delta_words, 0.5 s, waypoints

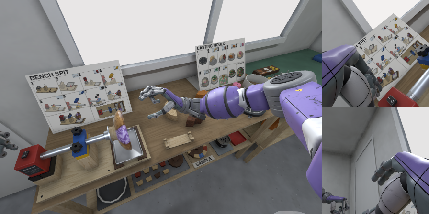R -49 337 332, -88 15 -45, -35 -85 39, 60, tips 15 9 125, 24 84 126, 7 84 126, -10 40 66. L -454 378 198, 2 92 38, -3 38 -92, 0, tips 21 -44 80, 18 -45 124, 6 -44 75, -10 -40 66. Base. Head -22 45. Camera 596, 0 71 70, 100 0 0

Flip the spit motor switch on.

R up 1 tipaway 0 close 1t500500500i500501500m500500500r500500500 L left 20 up 50 near 70 tipnear 1t500500500i499498501m500500500r500500500 B500500500
